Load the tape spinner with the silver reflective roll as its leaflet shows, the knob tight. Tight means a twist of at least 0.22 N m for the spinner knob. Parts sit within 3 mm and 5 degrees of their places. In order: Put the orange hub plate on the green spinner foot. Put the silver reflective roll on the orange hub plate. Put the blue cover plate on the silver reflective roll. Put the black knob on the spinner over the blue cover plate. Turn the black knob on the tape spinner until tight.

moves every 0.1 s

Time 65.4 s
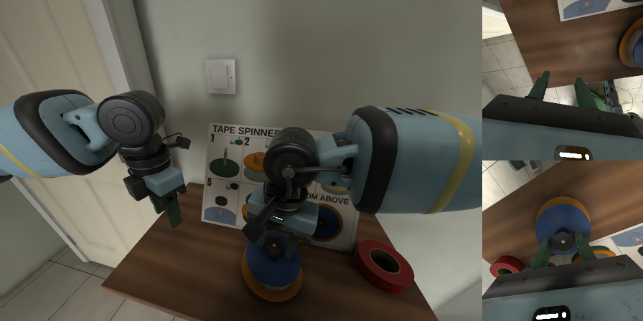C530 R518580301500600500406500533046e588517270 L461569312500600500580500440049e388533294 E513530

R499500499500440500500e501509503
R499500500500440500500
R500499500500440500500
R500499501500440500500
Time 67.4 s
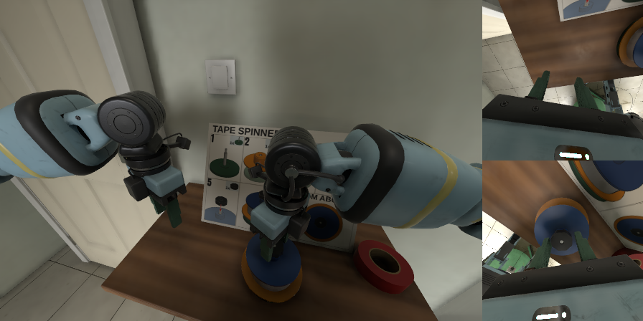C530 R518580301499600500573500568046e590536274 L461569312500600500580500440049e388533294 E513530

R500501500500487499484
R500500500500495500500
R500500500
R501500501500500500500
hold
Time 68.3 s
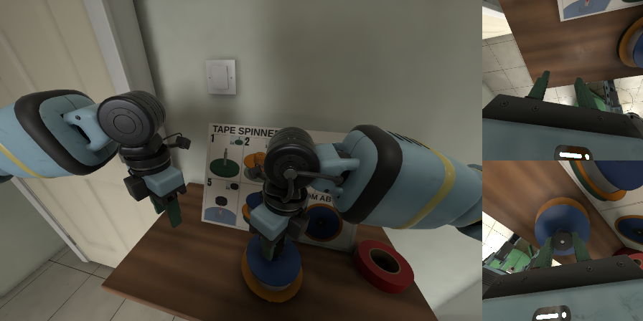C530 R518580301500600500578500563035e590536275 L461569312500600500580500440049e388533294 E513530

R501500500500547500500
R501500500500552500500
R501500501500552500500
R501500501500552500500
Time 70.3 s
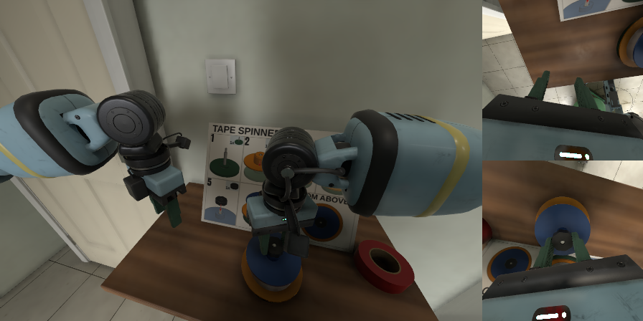C530 R518580301500600500401500487035e589521271 L461569312500600500580500440049e388533294 E513530

R501501500500535500500
R501501500500529500500
R501501500500524500500
R501501500500521500500
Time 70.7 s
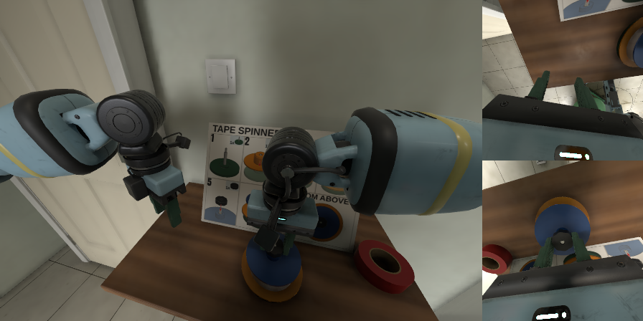C530 R518580301500600500403500523035e588518271 L461569312500600500580500440049e388533294 E513530

R501501500500521500500
R501501500500521500500
R501501500500521500500
R501501500500521500500
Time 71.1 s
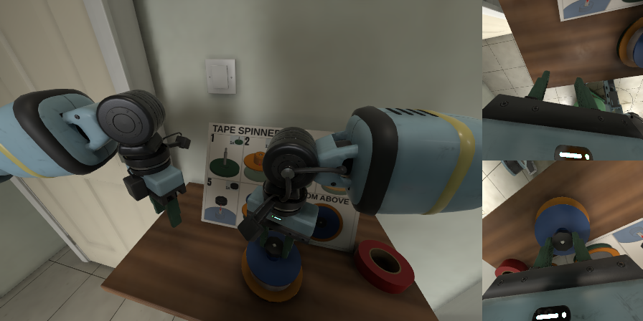C530 R518580301500600500415500553036e588517270 L461569312500600500580500440049e388533294 E513530

R500501500500521500500e497492498
R500500500500522500500
R501500500500520500504
R501500500500513500504
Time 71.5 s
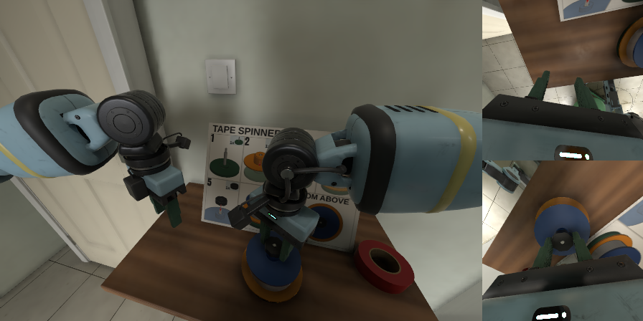C530 R518580301500600500433499574038e587514269 L461569312500600500580500440049e388533294 E513530

hold
hold
hold
hold
R500500499499501500532
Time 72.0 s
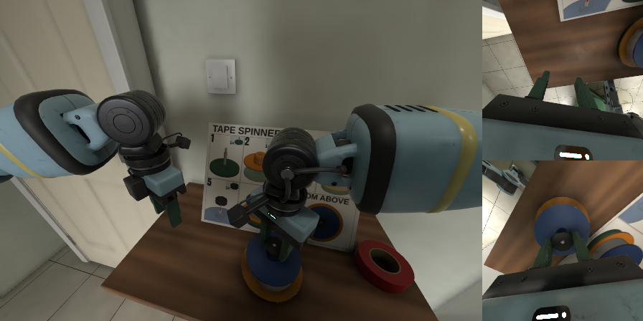C530 R518580301500600501435499576038e587514269 L461569312500600500580500440049e388533294 E513530

hold
R500500500
hold
R500496500
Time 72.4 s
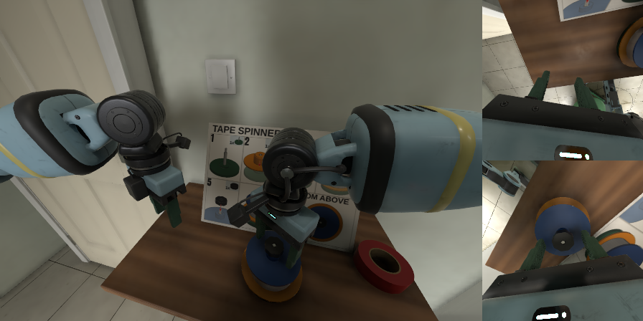C530 R518580301500600500435500576070e587514269 L461569312500600500580500440049e388533294 E513530

R500490501
R501480501501500500511
R502469502
R508464499500500500514
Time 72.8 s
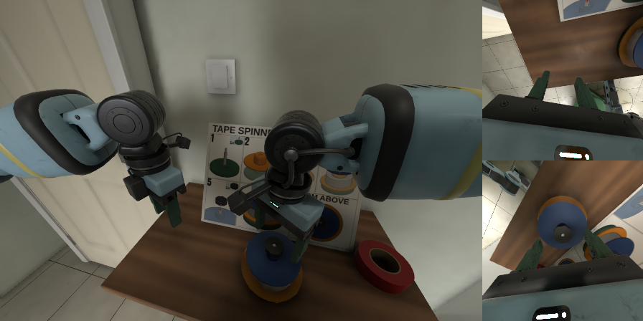C530 R518572301500600500435500576081e588511267 L461569312500600500580500440049e388533294 E513530

R519464493
R531472485e529494482
R543482480e539505480
R548492479
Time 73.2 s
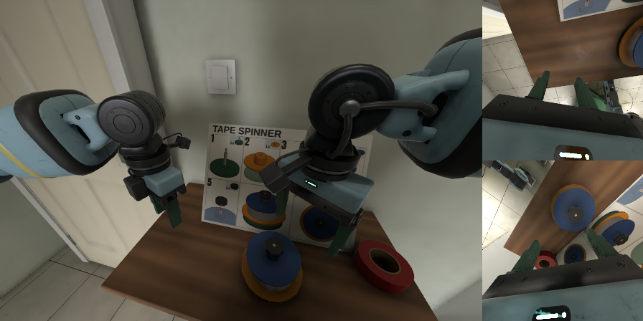C530 R531560296500600501435499576090e599508260 L461569312500600500580500440049e388533294 E513530

R548496481
R538498485
R525499489
R513499494
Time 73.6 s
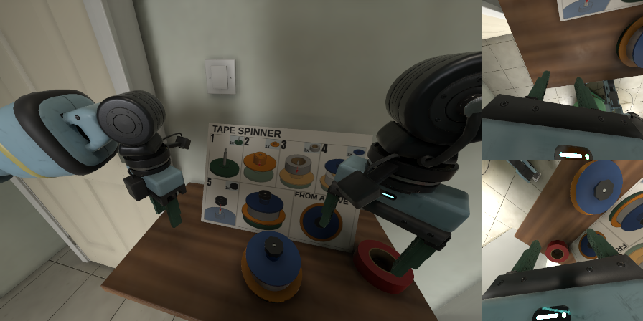C530 R547559289499600501435499576090e613511250 L461569312500600500580500440049e388533294 E513530

R505499498
R501500499
hold
hold
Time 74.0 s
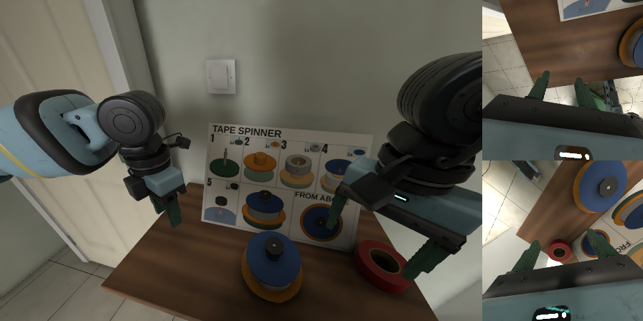C530 R548559289500600500435500576090e614512249 L461569312500600500580500440049e388533294 E513530

hold
hold
hold
hold
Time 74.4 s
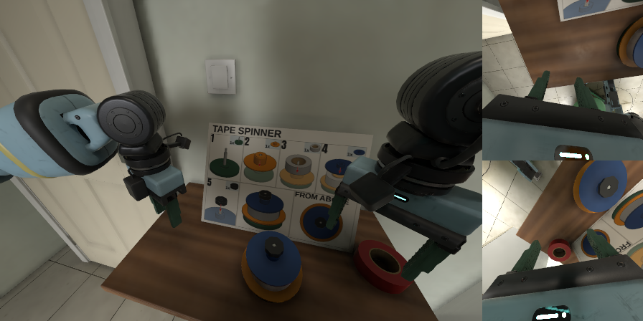C530 R548559289500600500435500576090e614512249 L461569312500600500580500440049e388533294 E513530

hold
hold
hold
hold
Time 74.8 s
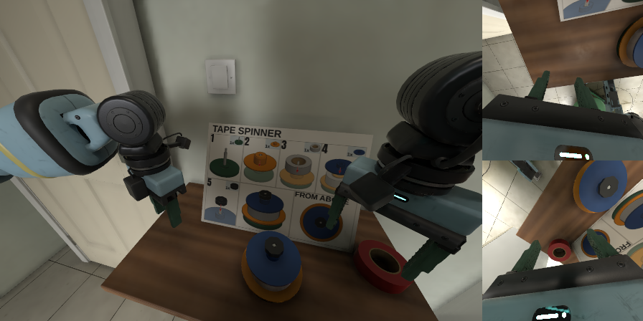C530 R548559289500600500435500576090e614512249 L461569312500600500580500440049e388533294 E513530

done
